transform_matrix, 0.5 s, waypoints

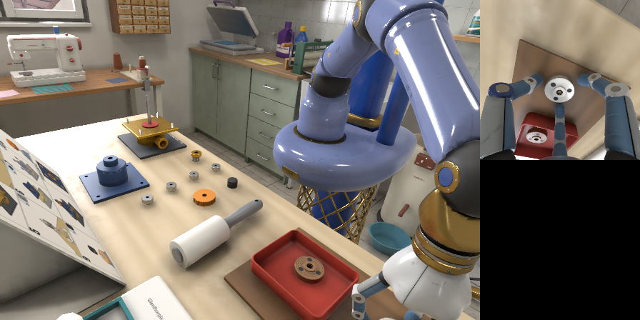R 466 428 25, 0 0 -100, 99 -11 0, 63, tips 0 -40 147, 35 20 146, -34 20 146. Base. Camera 801 448 410, -60 -64 -48, -75 65 6
matrix: 0.112 0.994 0.001 0.466 0.994 -0.112 0.001 0.428 0.001 0.000 -1.000 0.025; gripper: 0.063; thumb: 0.000 -0.040 0.147; index: 0.035 0.020 0.146; middle: -0.034 0.020 0.146
base: 0.000 0.000 0.000

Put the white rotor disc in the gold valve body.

matrix: 0.112 0.994 0.001 0.466 0.994 -0.112 0.001 0.428 0.001 0.001 -1.000 0.022; thumb: 0.000 -0.038 0.147; index: 0.034 0.020 0.146; middle: -0.035 0.020 0.146
